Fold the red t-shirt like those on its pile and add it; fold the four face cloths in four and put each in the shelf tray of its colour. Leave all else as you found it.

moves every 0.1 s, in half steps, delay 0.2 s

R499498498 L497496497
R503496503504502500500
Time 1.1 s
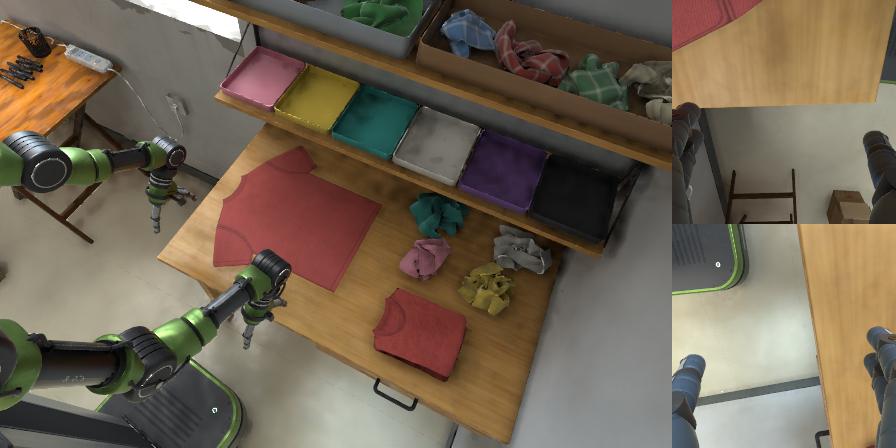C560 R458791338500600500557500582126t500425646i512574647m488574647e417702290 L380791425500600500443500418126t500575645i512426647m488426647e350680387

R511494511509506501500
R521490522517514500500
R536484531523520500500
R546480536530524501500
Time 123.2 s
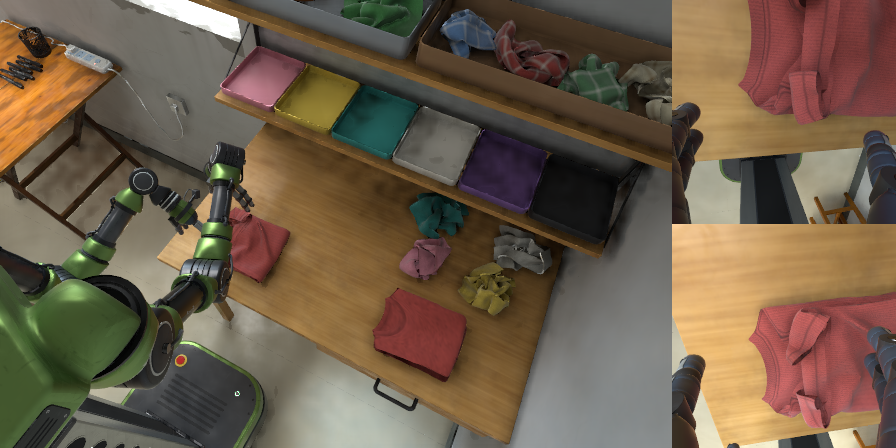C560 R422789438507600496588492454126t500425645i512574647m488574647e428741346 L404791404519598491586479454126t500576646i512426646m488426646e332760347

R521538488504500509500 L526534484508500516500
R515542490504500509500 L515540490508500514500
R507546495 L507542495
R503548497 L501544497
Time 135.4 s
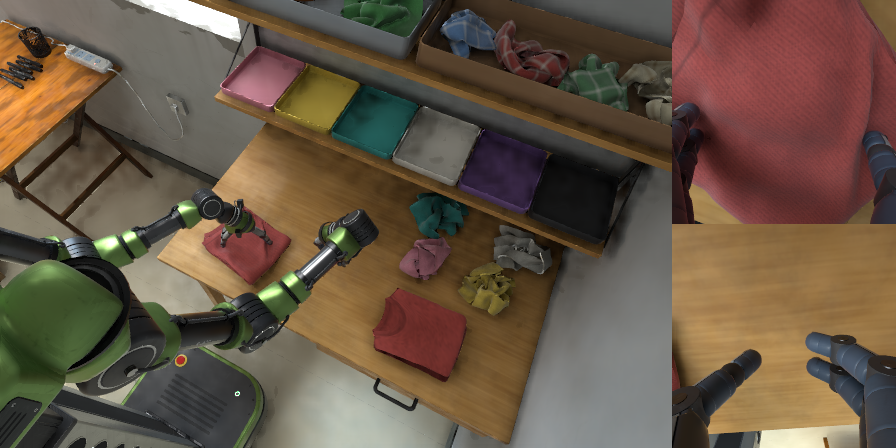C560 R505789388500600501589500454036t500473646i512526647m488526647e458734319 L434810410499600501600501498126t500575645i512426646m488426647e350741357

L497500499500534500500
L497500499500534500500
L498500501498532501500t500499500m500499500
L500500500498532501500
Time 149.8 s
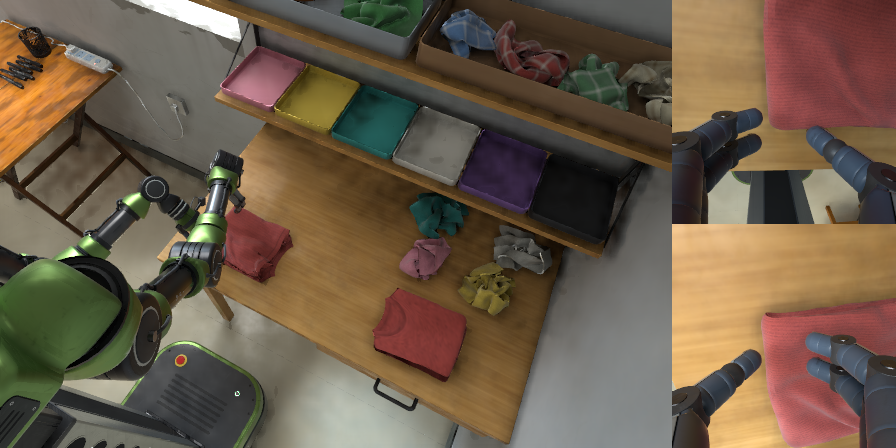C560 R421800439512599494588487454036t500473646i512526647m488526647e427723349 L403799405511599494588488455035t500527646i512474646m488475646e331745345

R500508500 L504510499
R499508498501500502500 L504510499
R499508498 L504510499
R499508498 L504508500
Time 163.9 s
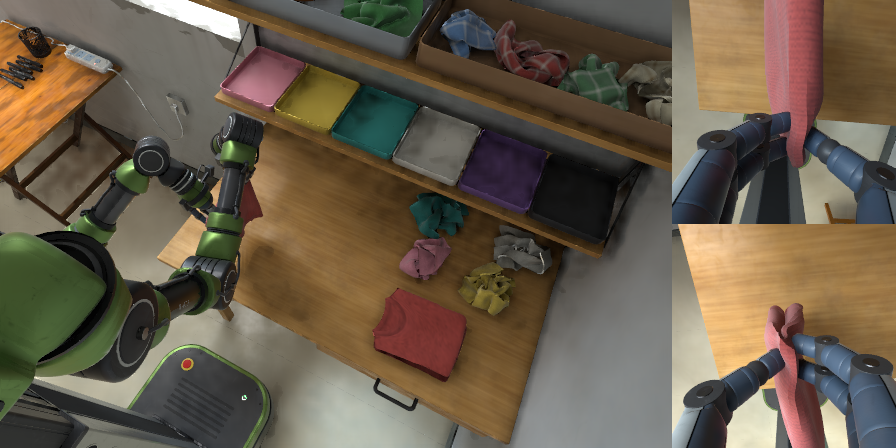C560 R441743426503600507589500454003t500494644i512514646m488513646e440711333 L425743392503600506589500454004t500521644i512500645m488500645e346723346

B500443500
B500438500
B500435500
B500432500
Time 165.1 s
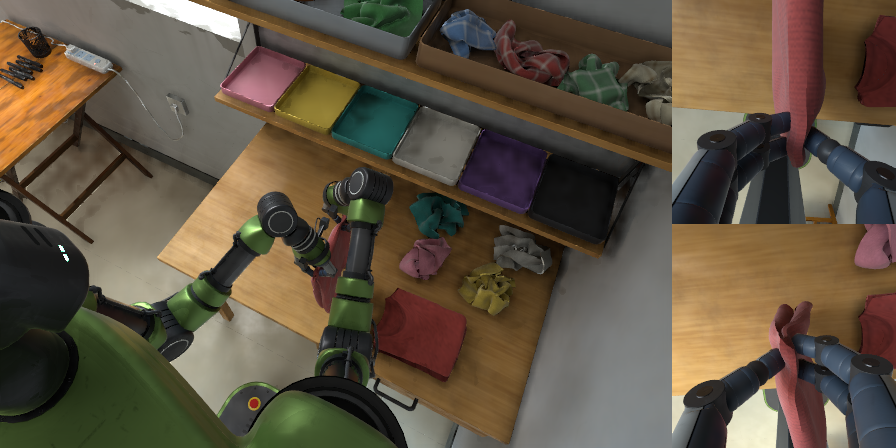C560 R512743389503600507589501454003t500494644i512514646m488513646e509711296 L496743355502600506589501454004t500521644i512500645m488500645e415723310

B500449500
B500455500
B500463500
B500470500
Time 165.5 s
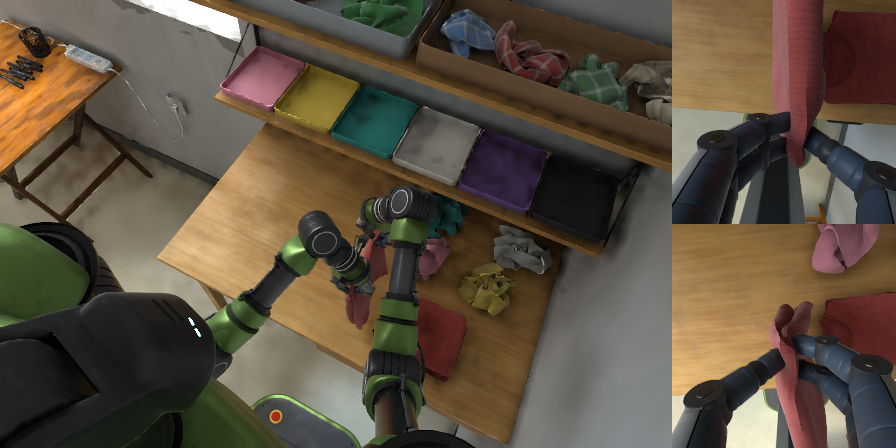C560 R533743378503600507588501453003t500494644i512514646m488513646e531711285 L517743344502600506589501454004t500521644i512500645m488500645e437723299

B500478500
B500487500
hold
hold
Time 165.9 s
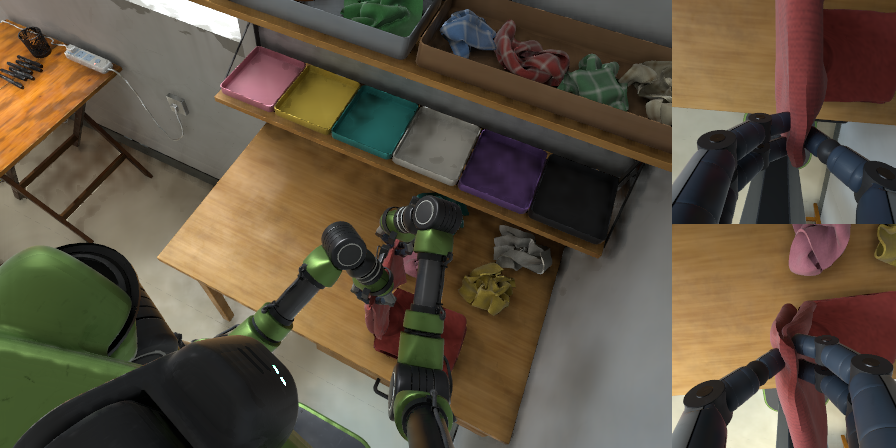C560 R543743373503600507589501453003t500494644i512514646m488513646e542711279 L527743339502600506589501454004t500521644i512500645m488500645e448723293

hold
hold
hold
hold
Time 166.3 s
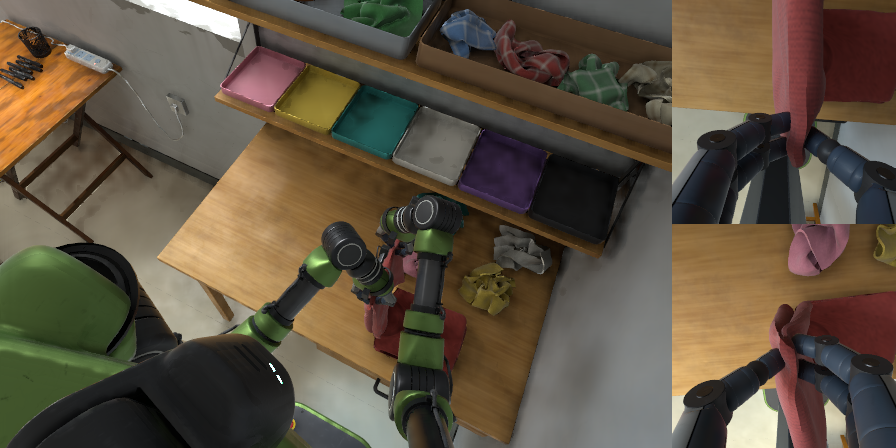C560 R542743373503600507589500453003t500494644i512514646m488513646e543711279 L526743339503600506589500454004t500521644i512500645m488500645e449723292

hold
hold
hold
hold
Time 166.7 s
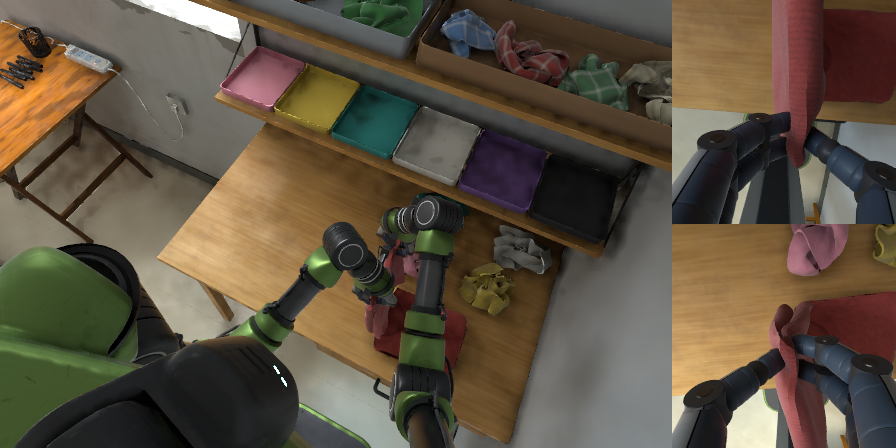C560 R543743373503600507588501453003t500494644i512514646m488513646e543711279 L527743339503600506589500454004t500521644i512500645m488500645e449723292

hold
hold
hold
hold
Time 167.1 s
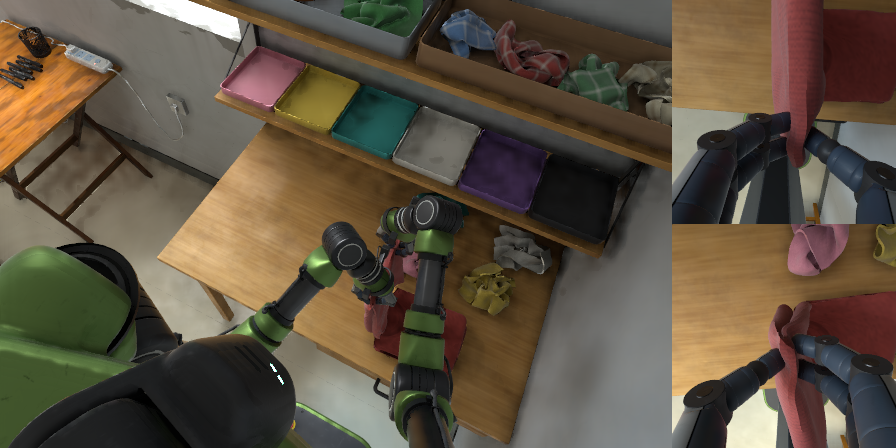C560 R543743373503600507589501453003t500494644i512514646m488513646e543711279 L527743339503600506589500454004t500521644i512500645m488500645e449723292

hold
hold
hold
hold
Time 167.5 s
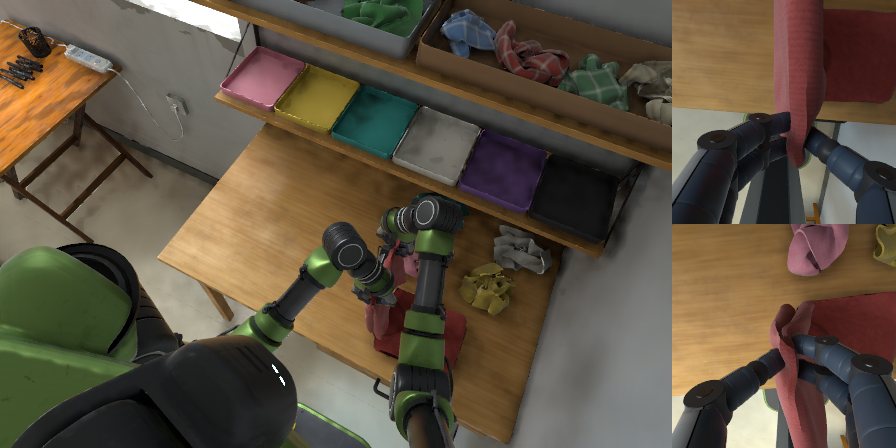C560 R543743373503600507589501453003t500494644i512514646m488513646e543711279 L527743339503600506589500454004t500521644i512500645m488500645e449723292

hold
hold
hold
R495506498 L495506498
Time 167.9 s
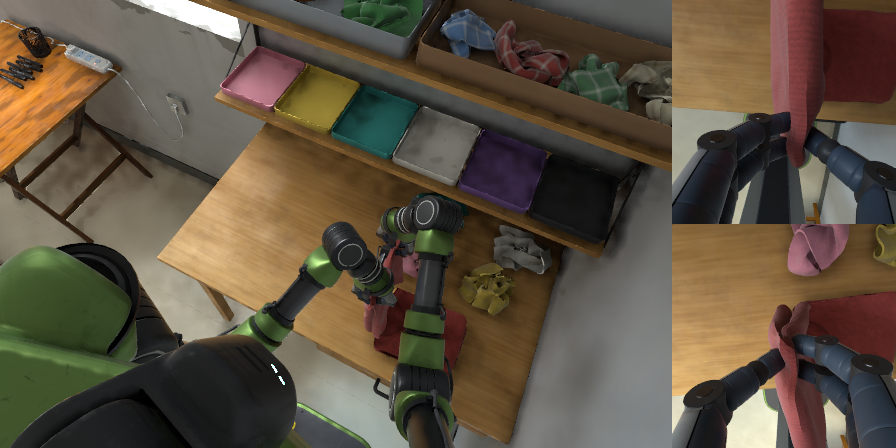C560 R543743373503600507589501453003t500494644i512514646m488513646e543711279 L527743339503600506589500454004t500521644i512500645m488500645e449723292

R489516498 L490516497
R482532498 L484532498
R478542498 L483542496
R481550496 L484550493
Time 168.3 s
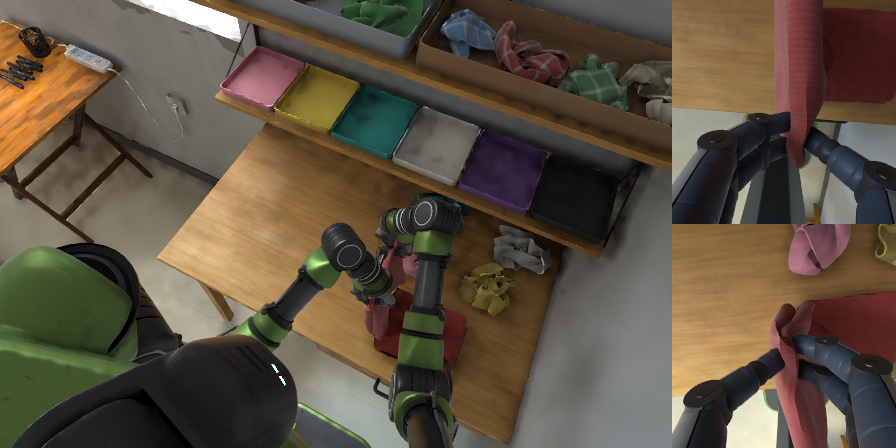C560 R542745373503600507589501454003t500494644i512514646m488513646e543711278 L526745339503600506589500454004t500521644i512500645m488500645e449723292

R487552494500500500500 L488552492
R503548490 L502548489502500499500
R518540486 L516542485
R533530481501500502500 L533532481504500500500
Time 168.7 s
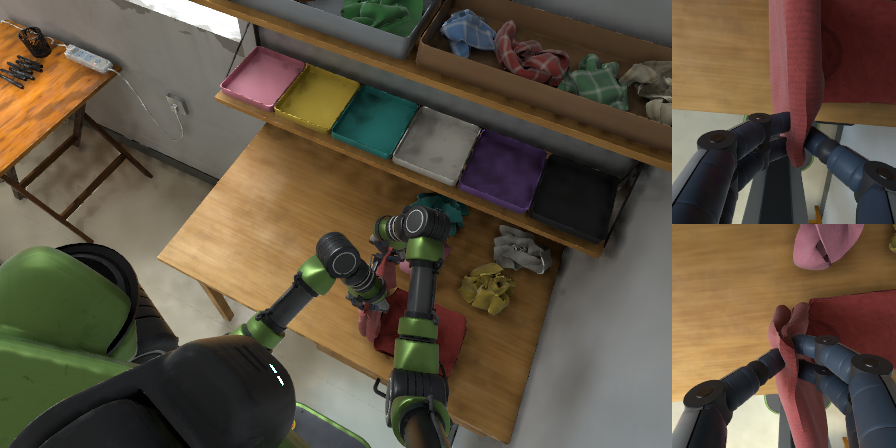C560 R539754373503600507589500453003t500494644i512514646m488513646e542712276 L523753338503600506589500454004t500521644i512500645m488500645e445724289

R543524477 L543524477
R548520475499498503500 L548520475
R548520475499498503500 L547522473503498501500
R548520475 L546522474
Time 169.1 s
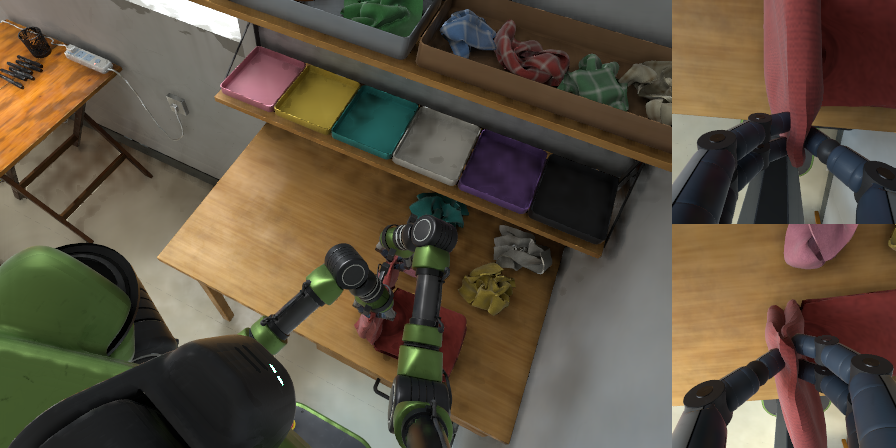C560 R545759370502600507589501454003t500494644i512514646m488513646e543714274 L529759335502600508589502454004t500521644i512500645m488500645e445724288

R546520474501500502500 L546522474504498500500
R546520476501500502500 L546520476504500500500
R546520476501498504500 L548522475504500500500
R546522476 L548522475503500501500
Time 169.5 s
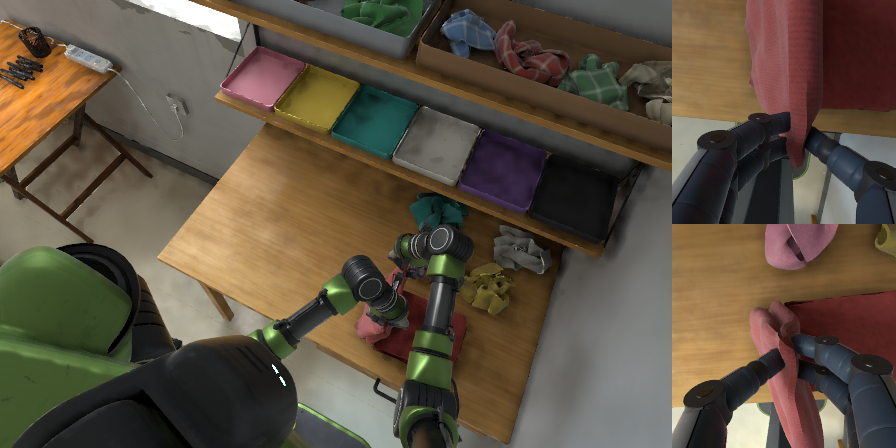C560 R553763366501600506589502454002t500494644i512514646m488513646e546715271 L537763331501600509589503455004t500521644i512500645m488500645e448723289

R547524478499498503500 L548524475503500501500
R547526478499500503500 L544526476504500500500
R545526478499500503500 L544526476504498500500
R543526479501500504500 L543528477504498500500
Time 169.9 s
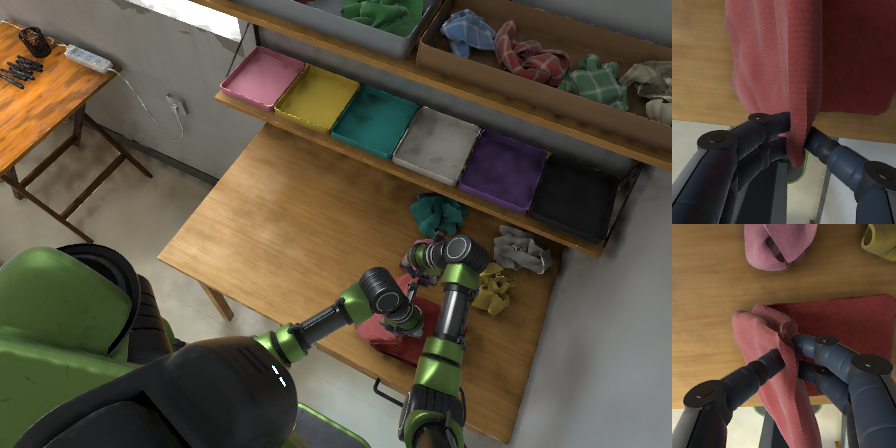C560 R561767362499600506589504455002t500494644i512514646m488513646e548715269 L545767327500599511589505455004t500521644i512500645m488500645e453723290

R541528478501498504500 L543530477504498500500
R541530480 L543530479505500502500
R541532480499498503500 L543532479
R542532482499498503500 L541530480504500500500
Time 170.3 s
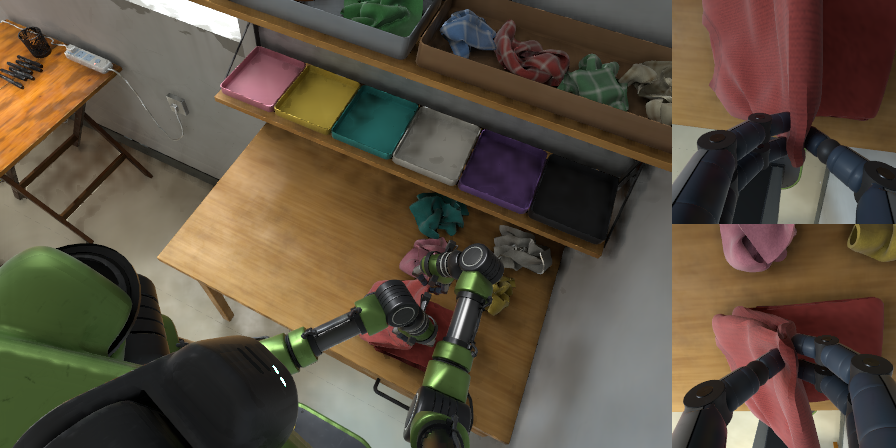C560 R569772359496600507589506456002t500494644i512513646m488513646e551715268 L553773324499599514590507456004t500521644i512500645m488500645e458722291

R541534480500498504500 L539532479504498500500
R540534480 L539530479504498500500
R540534480 L539532479505500502500
R538532483501500502500 L538532481
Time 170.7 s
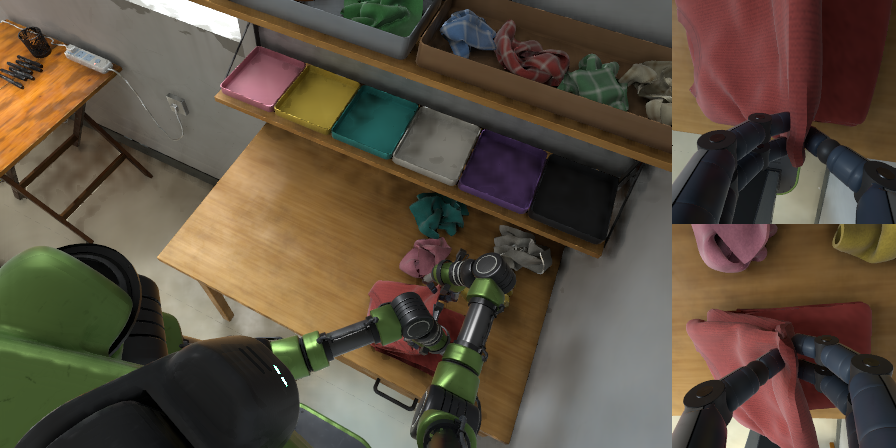C560 R576778355494600506590508457002t500494644i512513646m488513646e554715268 L560778321497599516590510457004t500521644i512500645m488500645e463720291

R538534483501498504500 L538534481505500502500
R538534481 L538536483
R538534481500498504500 L538534481504498500500
R532528483 L530530484
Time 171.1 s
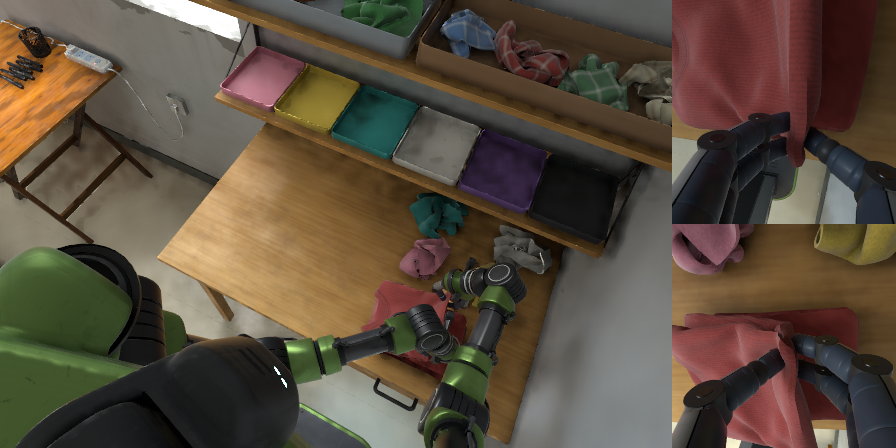C560 R583784353492599507590510457002t500494644i512513646m488513646e558713269 L567784318495598519589513457004t500521644i512500645m488500645e470718292

R523522487 L523522487503500501500
R512514491 L512514491
L504504494502500499500
hold
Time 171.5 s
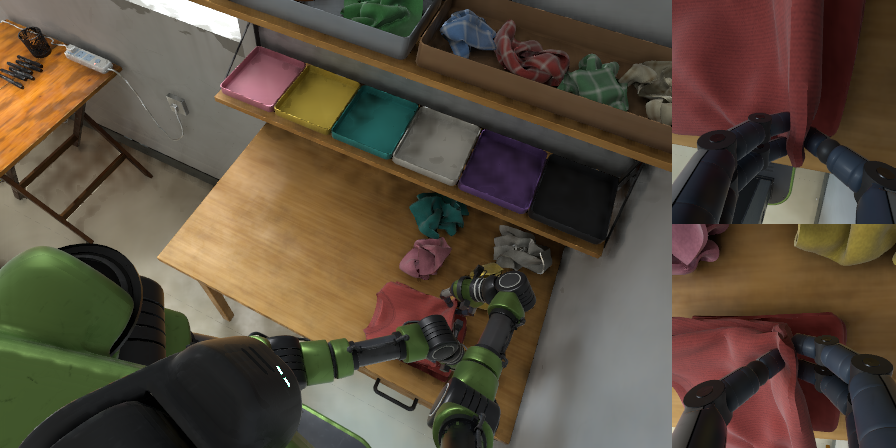C560 R588789350490599506590512458002t500494644i512513646m488513646e562711270 L573790315494598521590514458004t500521644i512500645m488500645e477715292

hold
hold
hold
R501502497501500502500 L501502497
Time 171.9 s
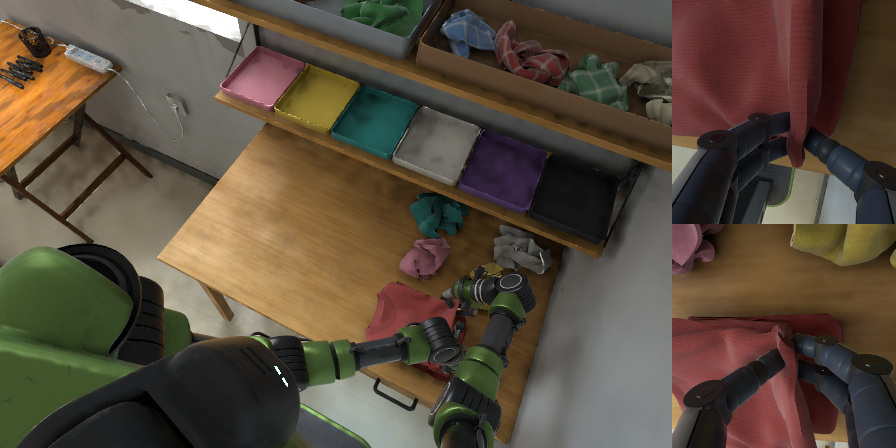C560 R589790350491599506590511458002t500494644i512513646m488513646e563711271 L573790315494598521590514458004t500521644i512500645m488500645e478715292

R507506495501500504500 L507506495501500502500
R513510491502500506500 L512512493504500505500
R519514488503498507500 L520514490505500507500
R521518488503498507500 L521518488505500507500
R523520487503498507500 L523518487504500505500
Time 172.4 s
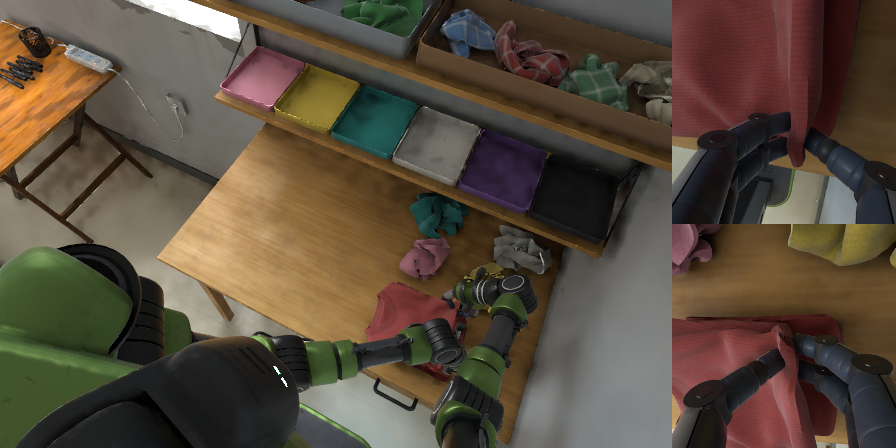C560 R590791349489599507590513458002t500494644i512513646m488513646e564710271 L574791315493597522590515458004t500521644i512500645m488500645e480714292

R521520488503500507500 L521520488506500504500
R523518487505500507500 L521518488504500505500
R521520488504500505500 L523518487504500505500
R521518488504500505500 L521518488504500505500
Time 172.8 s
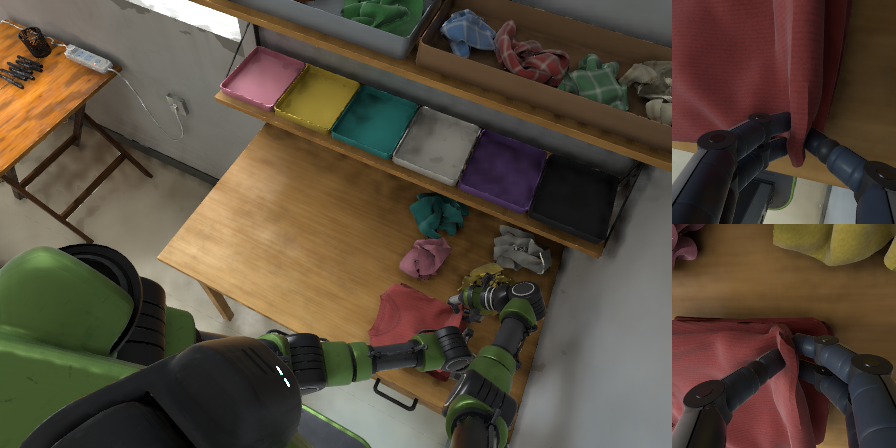C560 R594794347484598508589518459002t500494644i512513646m488513646e569707274 L578795313489596524589520459004t500520644i512500645m488500645e488709292

R517516489 L517516489
R513512491501500504500 L512512491501500504500
hold
hold
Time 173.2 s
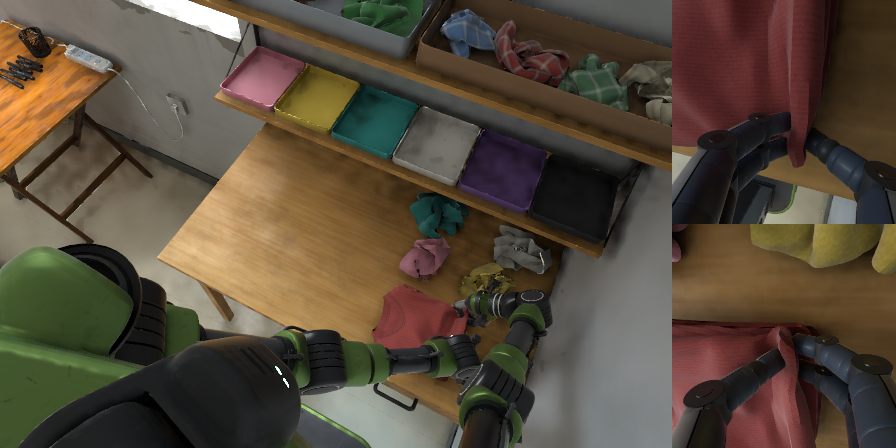C560 R598798346481598511589522460002t500494644i512513646m488513646e575702277 L582798311486595527588524459004t500520644i512500645m488500645e497702291

L497500499
hold
hold
hold
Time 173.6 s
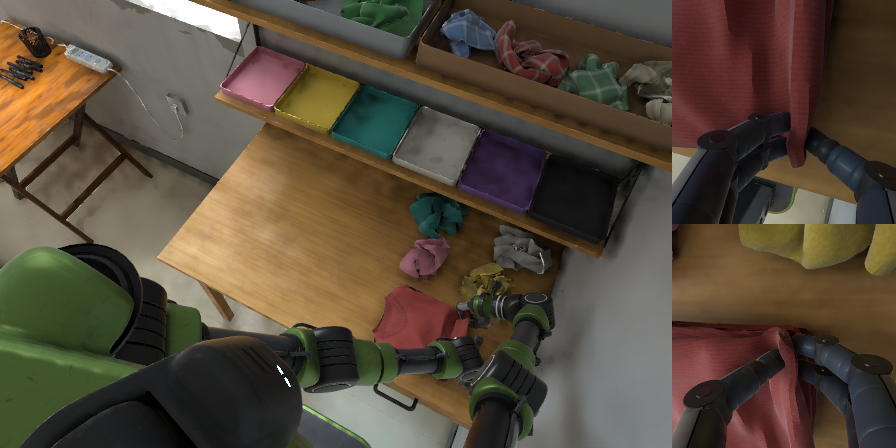C560 R599799345480597511589523460002t500494644i512513646m488513646e579698280 L583799311485595527588525460004t500520644i512500645m488500645e501699292

hold
hold
R495496498
R494496496
R494496496
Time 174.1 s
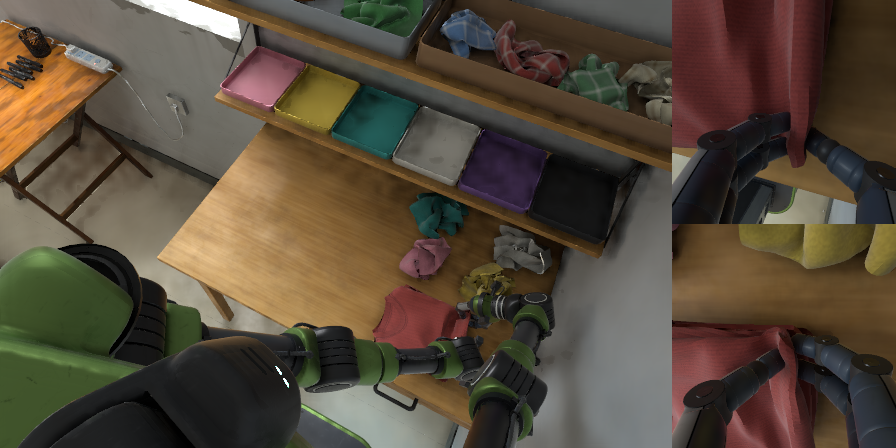C560 R599799345480597511589523460002t500494644i512513646m488513646e579698280 L584799311485595527588525460004t500520644i512500645m488499645e502698292

hold
hold
hold
R497494497t500514492i500486495m500488495 L497496499t500484494i500509495m500509495
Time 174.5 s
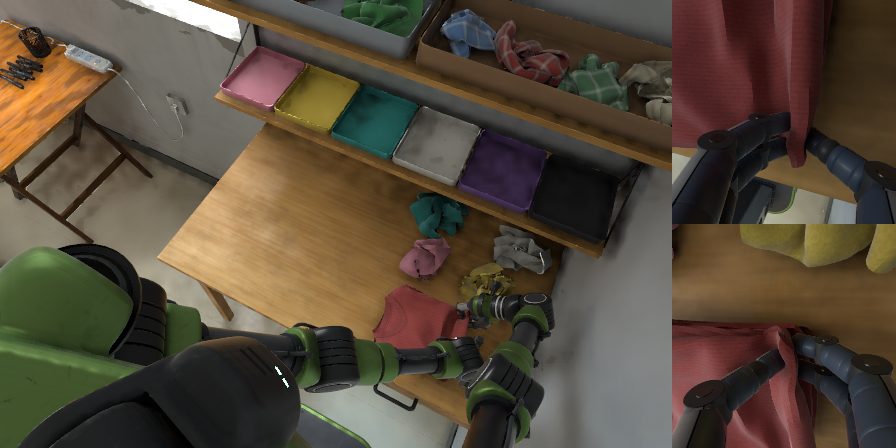C560 R599799345480597511589523460002t500494644i512513646m488513646e578700279 L584799310485595527588525460004t500520644i512500645m488499645e502698292

R499492496t500499498i500498498m500499498 L499494498t500495498i500494499m500494499
R500490496t500481501i500512500m500513500 L499492496t500507501i500477502m500477502
R500490496t500476502i500517501m500518501 L500490496t500512502i500476502m500476502
R501488497t500476502i500518501m500517501 L499490496t500514502i500475501m500474501
R499488496t500488501i500509501m500509501 L499490498t500507501i500486500m500486500
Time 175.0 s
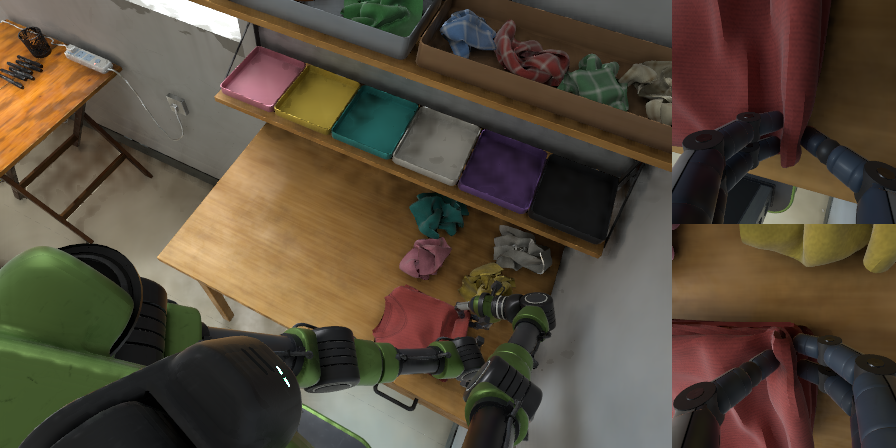C560 R599798345480597511589523460018t500484644i512518646m488519646e577701278 L584798310485595527588525459018t500523644i512487646m488487646e502698292

Rt500497500i500503500m500503500 L497492499t500502500i500494500m500494500
R497494497
L497496499
hold
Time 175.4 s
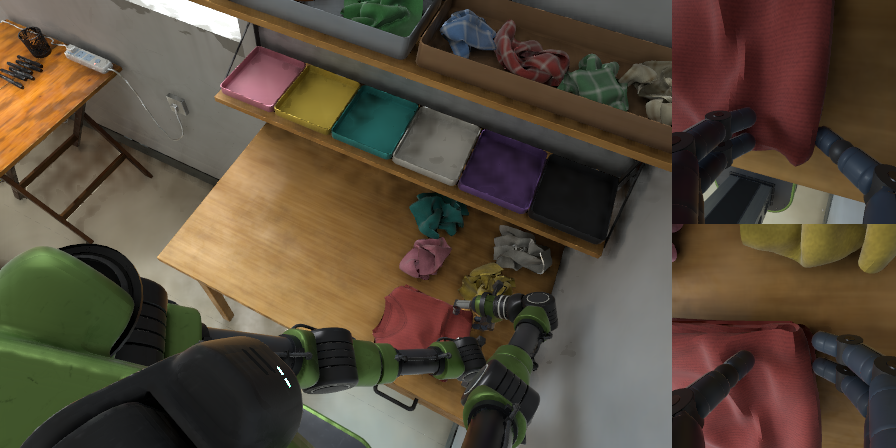C560 R600797344480597511589523460046t500467646i512531647m488531647e576702276 L584797310485595527588525459046t500532645i512470647m488469647e501699291

hold
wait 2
L496496500
hold
hold
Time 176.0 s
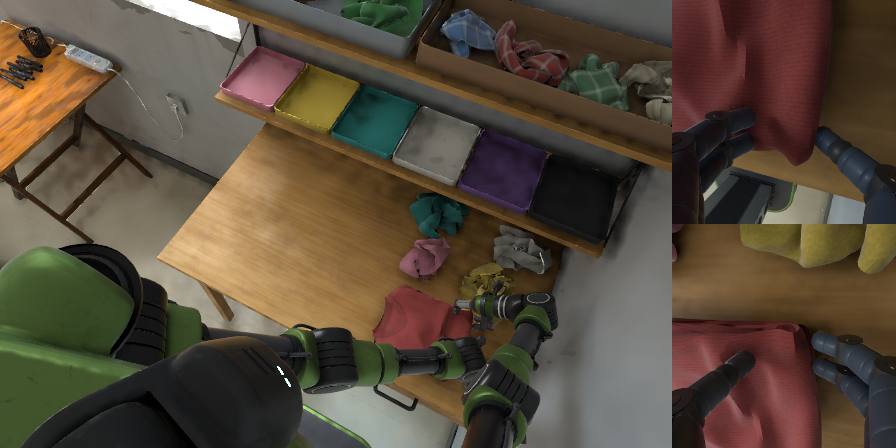C560 R600797345480597511589523460045t500468646i512531647m488531646e576702276 L584797310485595527588525459045t500532645i512470647m488469647e501699291

hold
R497496499 L496496500
R497490499499500498500 L496488500498500494500
R498480501499500496500 L494478500495500487500
R497468499498502494500 L490466502489498476500
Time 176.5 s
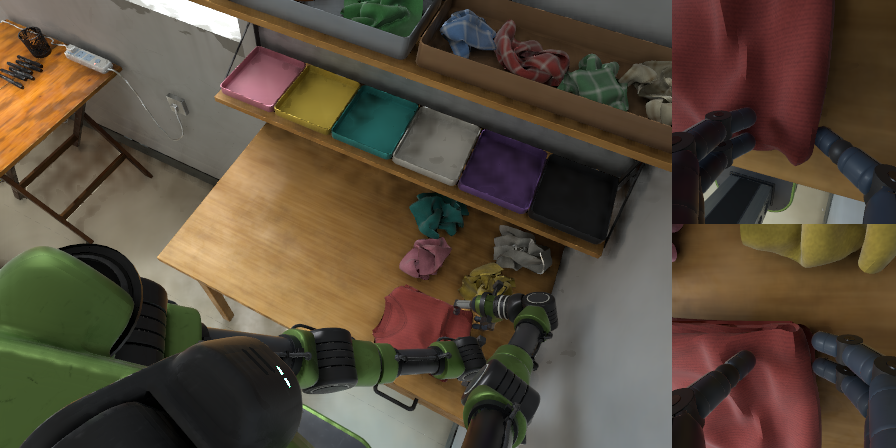C560 R600797345480597511589523460045t500468646i512531647m488531646e576702276 L584797310485595527588525459045t500532645i512470647m488469647e501699291

R496456501497502493500 L482454503486498469500
R494448500498504490500 L471446509486500465500
R492444501499504487500 L459444516488500464500
R491446499503502486500 L441448525491500467500
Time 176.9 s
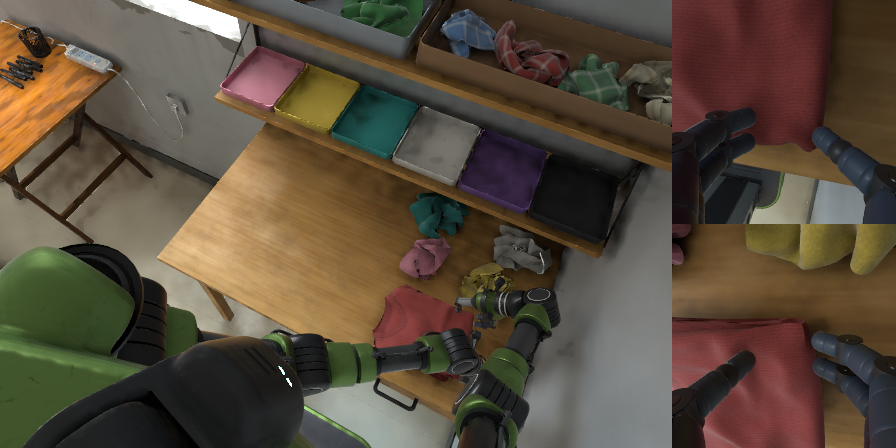C560 R600792345483598510589519459045t500468646i512531647m488531646e573706273 L583791310498598521591510459045t500532645i512470647m488469647e489709291

R490450502505502485500 L429454532496500472500
R488454502509502484500 L420460537500500477500
R486456503511502483500 L419466540502500484500
R483460500516500481500 L417470541505500492500
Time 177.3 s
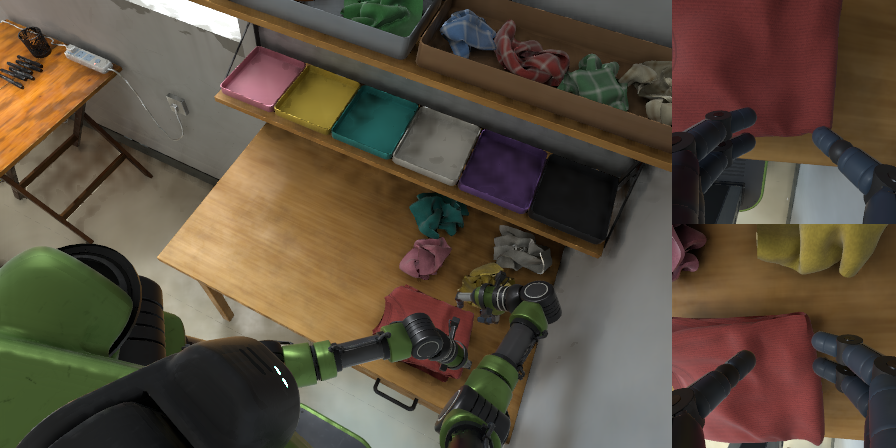C560 R599783345491599512590513457045t500468646i512531647m488531646e566712267 L574783314517597516591491459045t500532645i512470647m488469647e468719290

R482462498519500482500 L417476541508500499500
R478464498521500481500 L415478541512500504500
R477464496521500481500 L414480539513500506500
R474466495521500481500 L414482539511500506500
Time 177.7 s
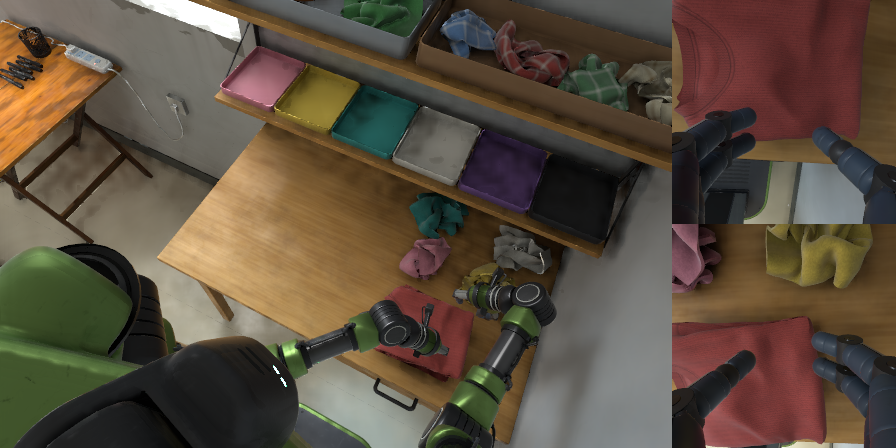C560 R597776346502598521590507458045t500468646i512531647m488531646e559717260 L561778322522596519590488458045t500532645i512470647m488469647e453723288

R474466495521500481500 L414484539511500506500
R474466493521500481500 L415486541511502506500
R474466493521500481500 L416486543511502506500
R472466494521500481500 L416486543510500505500
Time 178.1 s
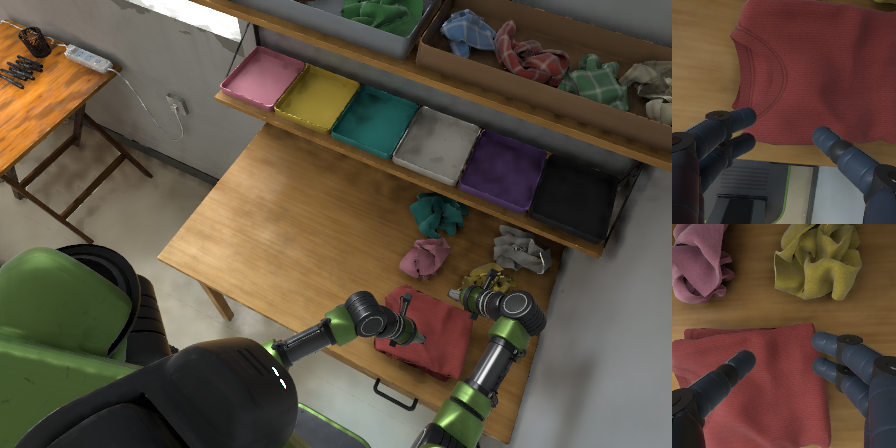C560 R593771345513594532591502458045t500468646i512531647m488531646e551721252 L546775329519595525590494458045t500532645i512470647m488469647e443724285

R472464494521500483500 L416486543510500503500
R472462494522500485500 L413488542509500501500
R471462492524500484500 L413488542507502502500
R471462492524498484500 L413486542506502500500
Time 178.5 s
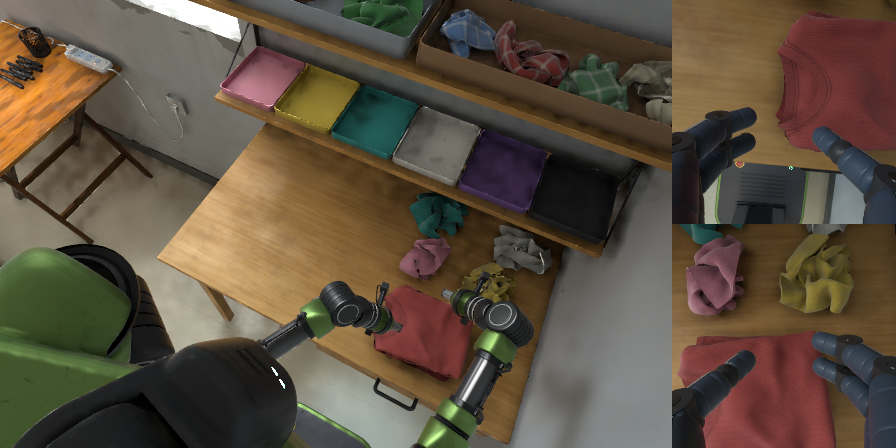C560 R589765345522587543591498458045t500468646i512531647m488531646e544723244 L532773336517594531590498457045t500532645i512470647m488469647e435724281

R469462491525498486500 L415486541506502500500
R469460491527498485500 L415486541506502500500
R465460488527498485500 L418488542506502500500
R465458488526498484500 L416490543506502500500
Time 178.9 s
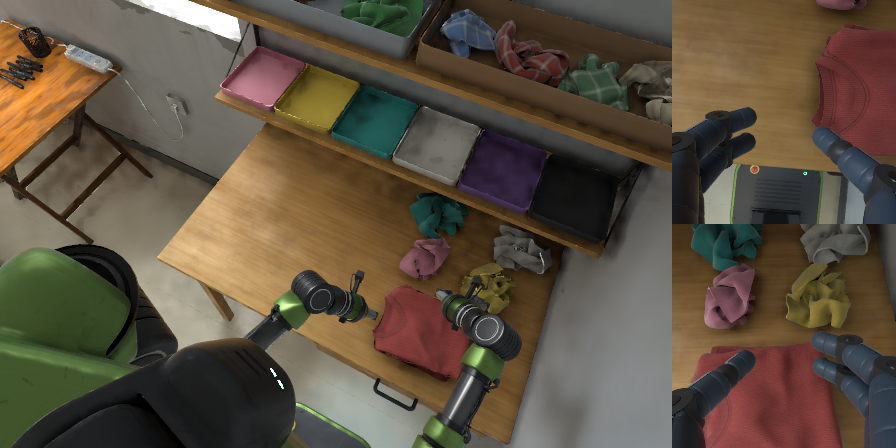C560 R584758344529578555591496458045t500468646i512531647m488531646e538724235 L517770344518592534589499455045t500532645i512470647m488469647e429723275

R465458488525498486500 L418492542506502498500
R470464488521498488500 L428492536506500498500
R477472490516498492500 L444494528
R486484492510500494500 L467496515503500501500
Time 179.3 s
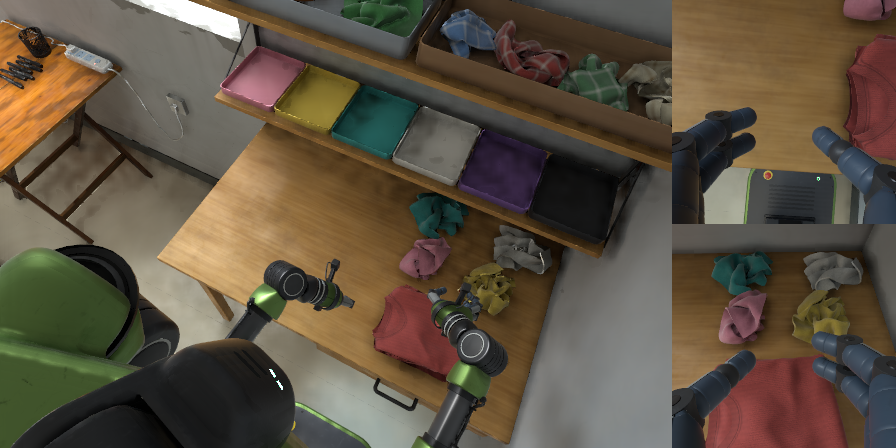C560 R579751342535566566591494459045t500468646i512531647m488531646e532724226 L503769351520591536589499454045t500532645i512470647m488469647e428723269

hold
R497498497502500499500
hold
hold
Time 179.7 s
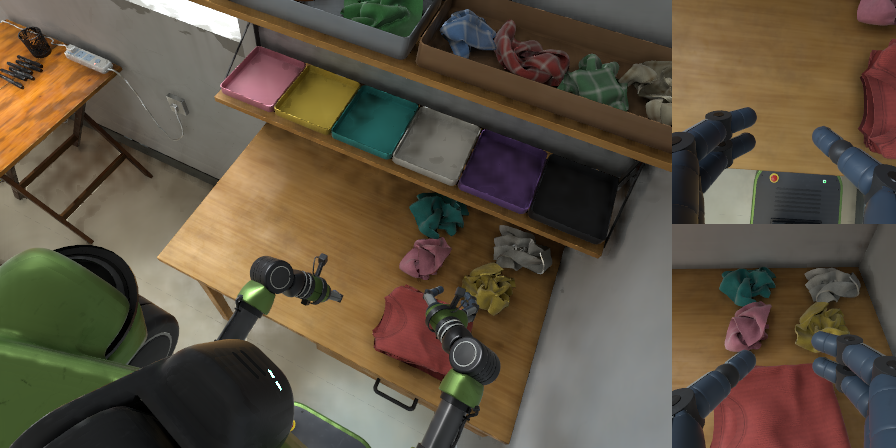C560 R577748342537561570591493458045t500468646i512531647m488531646e529723221 L498768354520591537589500454045t500532645i512470647m488469647e429722267

L497498499
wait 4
R502500499 L501500497
R502502499
L501500497
